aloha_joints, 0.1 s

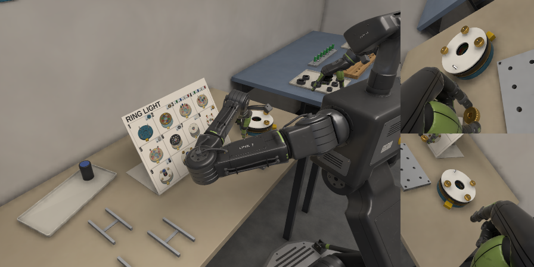R joints 89 85 -66 137 102 -68 10, 328 -230 1040, 0 2 -100, 71 71 1, 72, tips 15 -12 123, 15 105 124, 7 44 75, -10 40 67, -21 39 59. L joints 57 61 -55 129 74 -67 12, 394 158 934, 0 0 -100, -64 77 0, 10, tips 15 -29 124, 15 -64 126, 7 -44 64, -10 -42 57, -22 -41 52. Torso joints 384. Base. Camera -379 850 1614, 71 -44 -55, -54 -84 -2
[1.001, 1.073, -0.956, 2.251, 1.297, -1.177, 0.210, 0.10, 0.015, -0.029, 0.124, 0.015, -0.064, 0.126, 0.007, -0.044, 0.064, -0.010, -0.042, 0.057, -0.022, -0.041, 0.052, 1.554, 1.485, -1.149, 2.392, 1.778, -1.195, 0.172, 0.75, 0.015, -0.012, 0.123, 0.015, 0.105, 0.124, 0.007, 0.044, 0.075, -0.010, 0.040, 0.067, -0.021, 0.039, 0.059, 0.384, 0.000, 0.000, 0.000]

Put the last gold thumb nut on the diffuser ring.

[1.061, 0.971, -0.964, 2.184, 1.289, -1.239, 0.231, 0.00, 0.015, -0.036, 0.123, 0.016, -0.057, 0.124, 0.007, -0.044, 0.064, -0.010, -0.042, 0.057, -0.022, -0.041, 0.052, 1.554, 1.486, -1.149, 2.392, 1.778, -1.194, 0.172, 0.75, 0.016, -0.012, 0.123, 0.015, 0.106, 0.124, 0.007, 0.044, 0.075, -0.010, 0.040, 0.067, -0.021, 0.039, 0.059, 0.384, 0.000, 0.000, 0.000]
